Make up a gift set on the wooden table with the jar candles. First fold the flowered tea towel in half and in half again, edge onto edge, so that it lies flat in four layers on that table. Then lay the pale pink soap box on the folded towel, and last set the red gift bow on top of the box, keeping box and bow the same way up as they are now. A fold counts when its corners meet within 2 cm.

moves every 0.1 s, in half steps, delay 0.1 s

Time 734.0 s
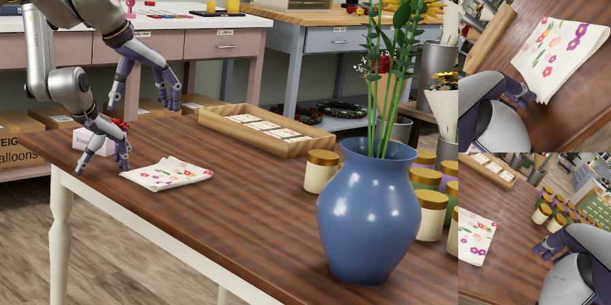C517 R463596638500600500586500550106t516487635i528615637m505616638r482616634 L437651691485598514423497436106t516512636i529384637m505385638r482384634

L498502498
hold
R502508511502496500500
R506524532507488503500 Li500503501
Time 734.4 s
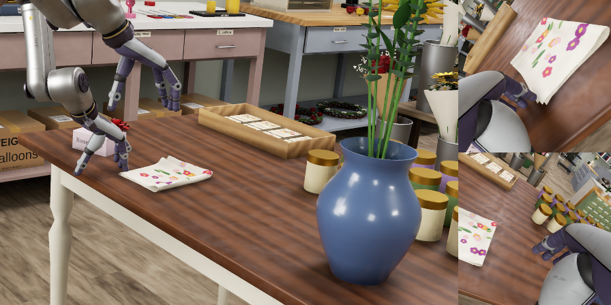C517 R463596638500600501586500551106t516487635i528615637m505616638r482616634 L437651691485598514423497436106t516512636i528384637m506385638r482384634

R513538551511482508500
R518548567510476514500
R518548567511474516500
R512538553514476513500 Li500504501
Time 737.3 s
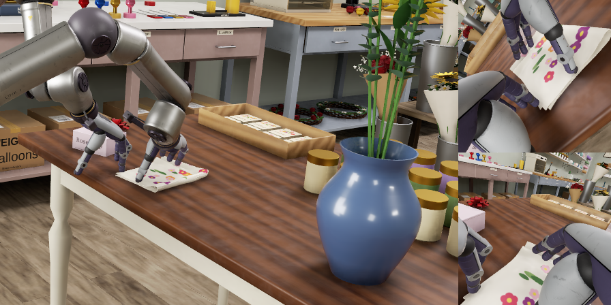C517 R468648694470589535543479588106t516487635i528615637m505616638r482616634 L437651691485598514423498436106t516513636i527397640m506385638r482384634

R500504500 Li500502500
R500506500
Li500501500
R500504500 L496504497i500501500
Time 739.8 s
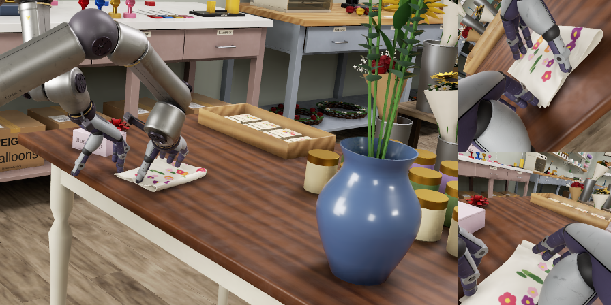C517 R468649694470589535543480588106t518490635i528615637m505616638r482616634 L436651688485598514423498437106t516512636i528393639m506385638r482384634

Rt497502500 Li500503501
hold
Li500504501
Li500505501
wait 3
L498504498
L497504495
L497504493
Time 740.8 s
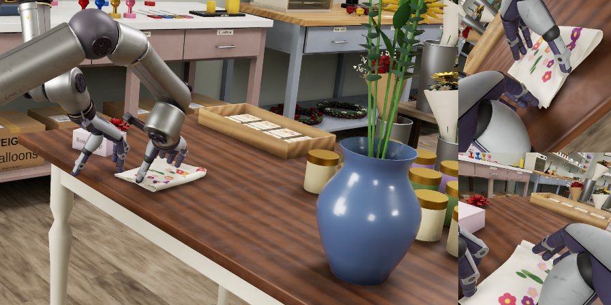C517 R468649694470589535543480588106t517491635i528615637m506616638r482616634 L436651688485598515423498437106t516513636i527395640m505385638r482384634

L497504493
hold
L498504498
hold
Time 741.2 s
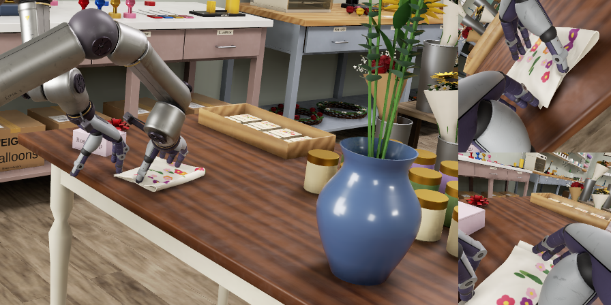C517 R468649694470589535543480588106t517491635i528615637m506616638r482616634 L436651687485598515423498437106t516513636i527395640m505385638r482384634

hold
L498504500
Li500503501
hold
Rt497502500 Li500502500
hold
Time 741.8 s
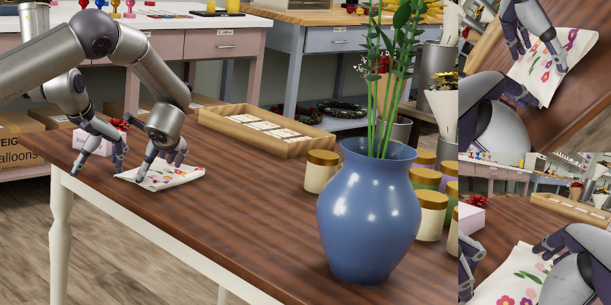C517 R468649694470589535543480588106t517491635i528615637m505616638r482616634 L436651687485598515423498437106t516513636i527395640m506385638r482384634

Li500501500
hold
Rt497502501
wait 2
Rt497502500 Li500501500
hold
Rt497502500
hold
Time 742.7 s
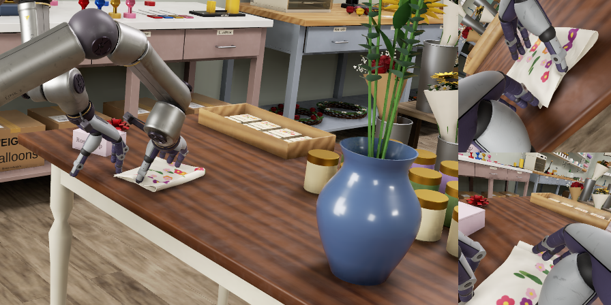C517 R468649694470589535543480588106t517491635i528615637m505616638r482616634 L436651687485598515423498437106t516513636i527395639m506385638r482384634

hold
R500496500
R500488500 L500500500i500502501
R500480502 L498492502
R500474502t502497501 L498482502i500502500
R500472500t502496500 L497472506i500497499
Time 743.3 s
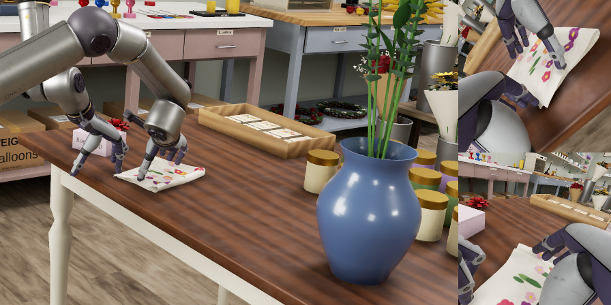C517 R468646694470589535543480588106t514493636i528615637m505616638r482616634 L435650687485598514423497437106t516513636i527396640m505385638r482384634

R500476500t502496500 L495470507i501491498
R500488500 L495480505i501490498
R500496500 Li501493498
hold
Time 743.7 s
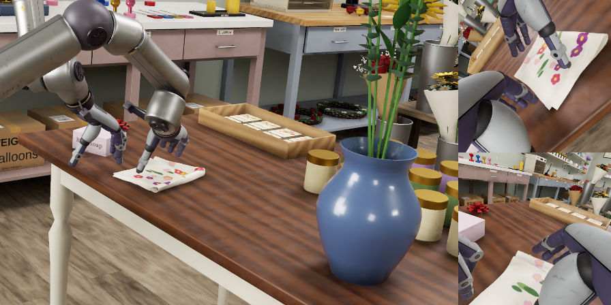C517 R468642694470589535543479588106t516488636i528615637m505616638r482616634 L434645688484598514423497437106t516513636i528388638m506385638r482384634

hold
R504480489 L498478510
R507458473 L494452521
R508440457 L490432533500498500500
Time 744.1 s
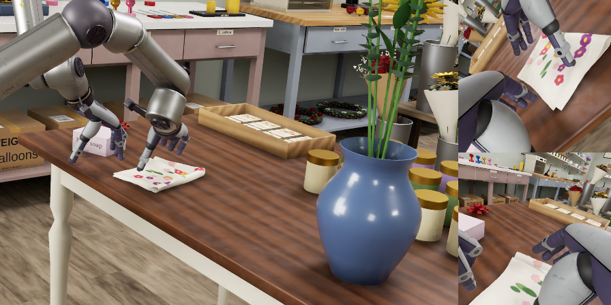C517 R469639693470589535543479588106t516488636i528615637m505616638r482616634 L434641689484598514423497437106t516513636i528386637m505385638r482384634

R509436445498500500500 L487424544498496500500
R505438430496502497500 L486432564497488495500
R503446423497504495500 L484452582496480491500
R500452414495506495500 L481474596496474487500
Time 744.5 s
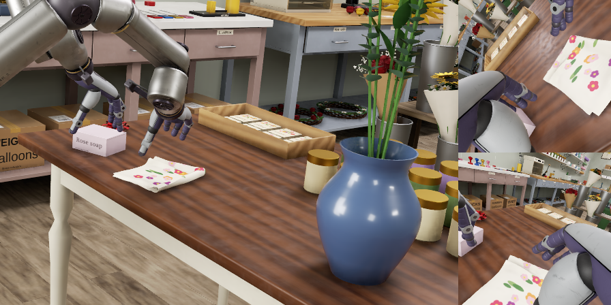C517 R470624677473590535544480588106t516488636i528615637m506616638r482616634 L431626703487599510428498431106t516513636i528386637m505385638r482384634

R499458412493506495500 L480490602495470485500
R499460410493504495500 L480498602495470485500
R497460410493504493500 L481500598495470485500
R497460412493506493500 L484500581494476489500
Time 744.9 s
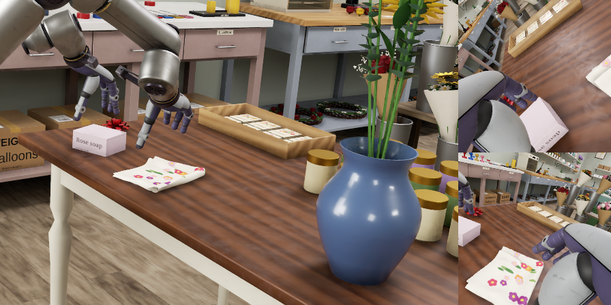C517 R470615658479592532547481586106t516488636i528615637m506616638r482616634 L427624725496600504445501416106t516513636i528386637m505385638r482384634

R497460410495506495500 L488500565496480491500
R499462412495504495500 L493500535499488494500
R498462416493504495500
R499468431495504495500
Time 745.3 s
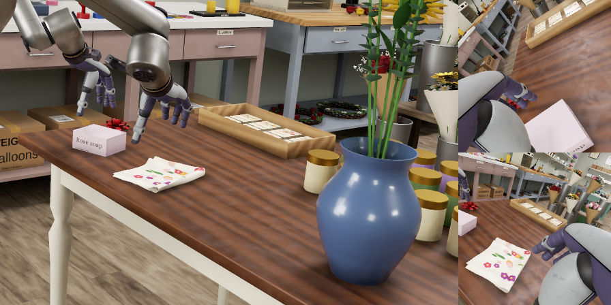C517 R470607639484594529549482585106t516488636i528615637m505616638r482616634 L425624734501600501453502412106t516513636i528386637m506385638r482384634

R498476447496504497500
R499488471
R500496490498500500500
hold
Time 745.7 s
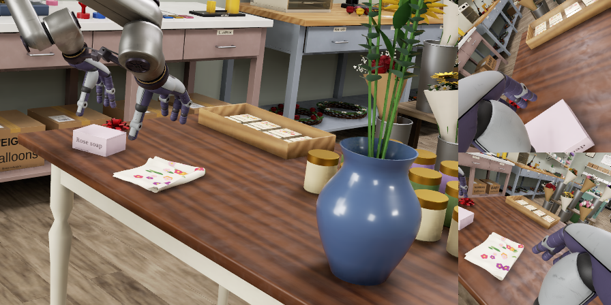C517 R470604631486595528551482584106t516488636i528615637m505616638r482616634 L425624733501600502453502412106t516513636i528386637m505385638r482384634

hold
R505512525496500499500t500505501i499495501m500494500r500494500
R513524549494500499500t500510501i499489501m500489500r501489500
R519534571492498498500t500509502i500495501m500496500r501493500
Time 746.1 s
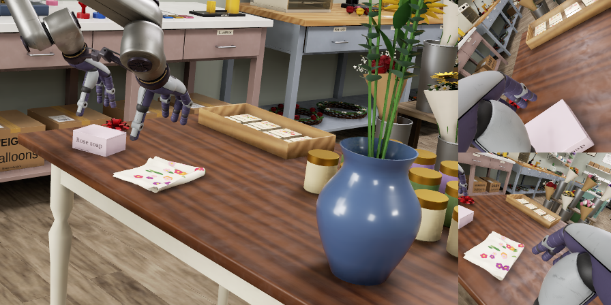C517 R471606636487596526550484585100t516493637i528610638m505610638r483611634 L425624733501600502453502412106t516513636i528386637m505385638r482384634

R523538582493498497500t500502500m500499500r500500499
R523542590491500496500t500502500i500498500m500497500r500498500
R523542590491500496500t500509501i500494501m500495500
R523542590491500496500t500500499i500500499m500498500r500497500
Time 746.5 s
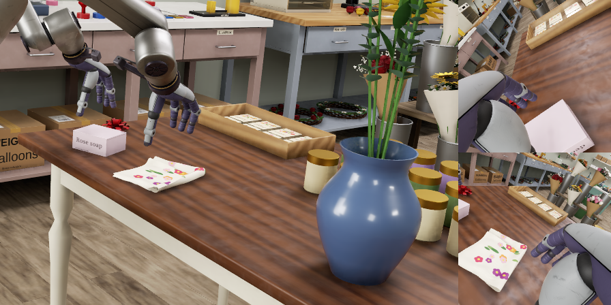C517 R476614652488597519549489586093t516498637i528606639m505607638r483608634 L425624733501600502453502412106t516513636i528386637m505385638r482384634

R525544592491500496500t500499500i500502500m500499500
R523542590491500494500t500508500i500496500m500496500r500499500
R523544592491500494500t500499500i500499500m500499500
R523544590491500496500t500502500m500499500
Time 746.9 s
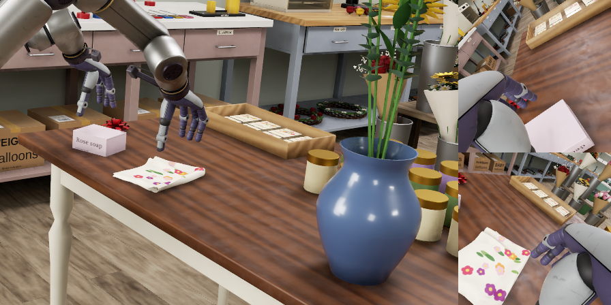C517 R481624674491599511548495587083t516504638i527603639m506603638r483605634 L425624733501600502453502412106t516513636i528386637m505385638r482384634

R522550586493500497500t500494499i500501499m500502500
R513564568495500495500
R503574549497500495500
R497564526
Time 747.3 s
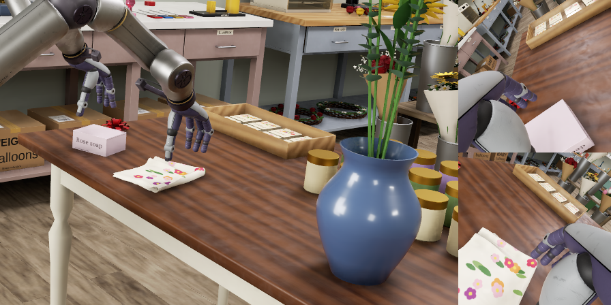C517 R484636688493600506548498588089t516499637i527604638m506605638r483605634 L425624733501600502453502412106t516513636i528386637m505385638r482384634

R494552511500500500500
R498528502
hold
hold
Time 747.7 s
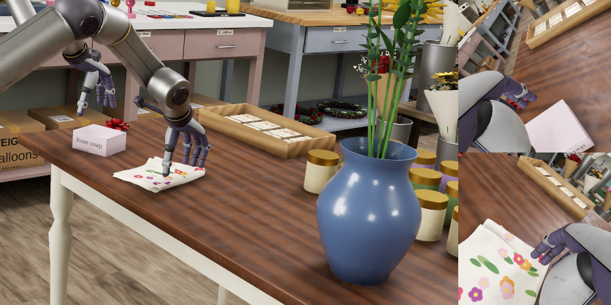C517 R483645690493600506548498588090t516498637i527604638m506605638r483605634 L425624733501600502453502412106t516513636i528386637m506385638r482384634

hold
R500512500
R500522500
R500524498
R502518498
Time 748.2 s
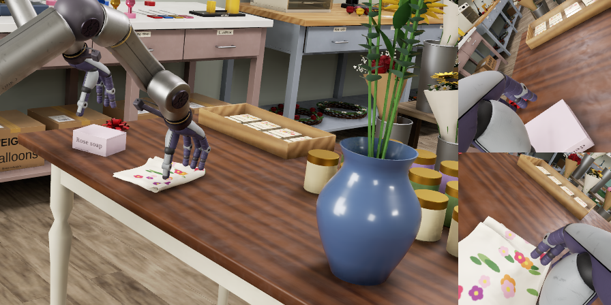C517 R483647690493600506548498588090t516498637i527604638m505605638r483605634 L425624733501600502453502412106t516513636i528386637m505385638r482384634

R505510497
R507504495
R509500494
R512500492
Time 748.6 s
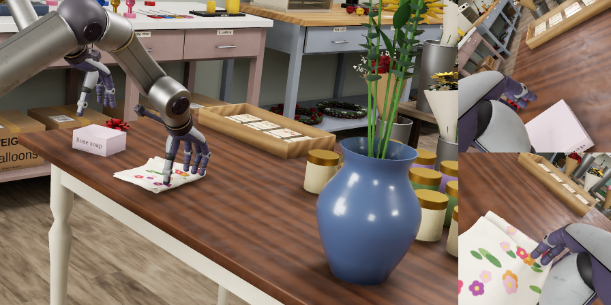C517 R484649689493600506548498588090t516498637i527604638m505605638r483605634 L425624733501600502453502412106t516513636i528386637m506385638r482384634

R514500490
R512500492
R507500495
hold
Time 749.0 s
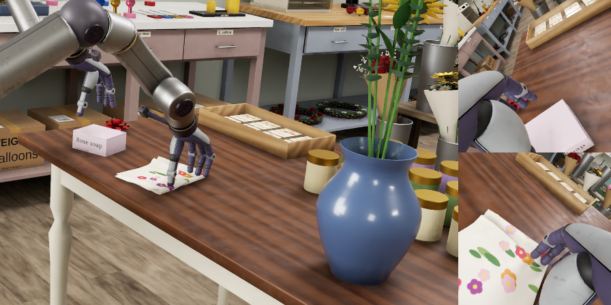C517 R487649688493600506548498588090t516498637i527604638m506605638r483605634 L425624733501600502453502412106t516513636i528386637m505385638r482384634

hold
hold
R503500496
R507500495
R507498495
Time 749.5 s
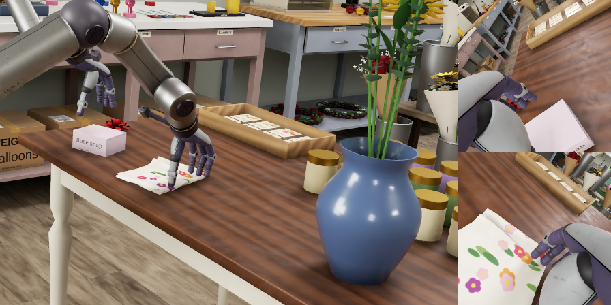C517 R487649687493600506548498588090t516498637i527604638m506605638r483605634 L425624733501600502453502412106t516513636i528386637m505385638r482384634

R502496498
R502480498
R503458496
R500436488
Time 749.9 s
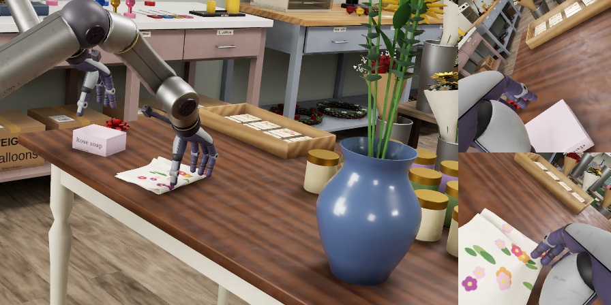C517 R488648687493600506548498588090t516498637i527604638m506605638r483605634 L425624733501600502453502412106t516513636i528386637m506385638r482384634

R497420475502500500500
R487424449506500501500
R478436426509502504500
R470444413509502504500
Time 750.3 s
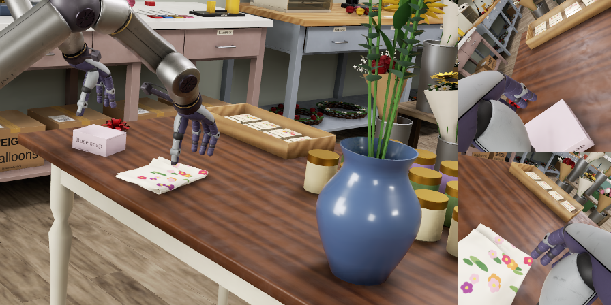C517 R487631679493599509548496588090t516498637i527604638m505605638r483605634 L425624733501600502453502412106t516513636i528386637m506385638r482384634

R468450412509500504500
R468452410509500506500
R470452411509500506500
R469450408509500504500
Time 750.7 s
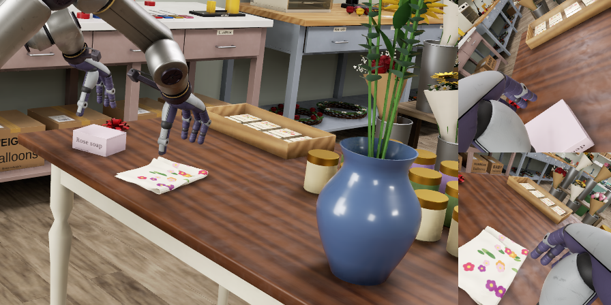C517 R481621662491598516549491587090t516498637i527604638m505605638r483605634 L425624733501600502453502412106t516513636i528386637m505385638r482384634

R469452408509500504500
R470452413509500506500
R471456417509500506500
R475462428507500503500
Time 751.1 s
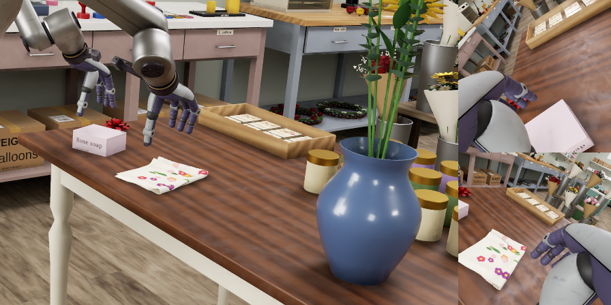C517 R474610643488597523550486586090t516498637i527604638m505605638r483605634 L425624733501600502453502412106t516513636i528386637m505385638r482384634

R482472446506500503500
R492484470
hold
hold
